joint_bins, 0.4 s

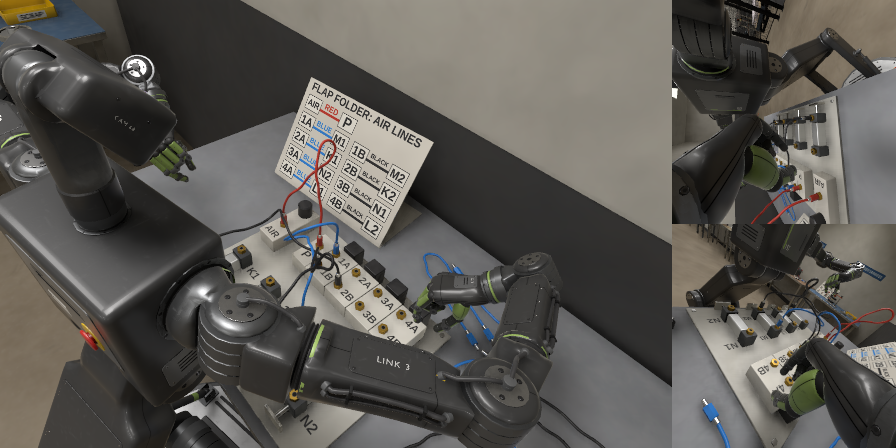R joints 76 68 -86 77 135 -99 -98, 372 -361 105, -23 16 -96, -30 92 23, 14, tips 15 26 124, 15 67 125, 6 44 74, -10 40 66, -21 39 59. L joints 89 87 -83 122 -38 82 51, 292 236 211, 31 -53 -79, 86 50 0, 13, tips 15 -27 124, 15 -67 125, 6 -44 74, -10 -41 66, -21 -39 60. Torso joints 420. Base. Camera -120 -462 826, 58 40 -71, 61 -79 6

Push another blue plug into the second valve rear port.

121 134 120 119 122 129 157 38 128 128 128 128 128 128 128 128 128 128 128 128 128 128 128 128 128 128 128 128 128 128 34 128 128 128 128 128 128 128 128 128 128 128 128 128 128 128 128 128 128 128
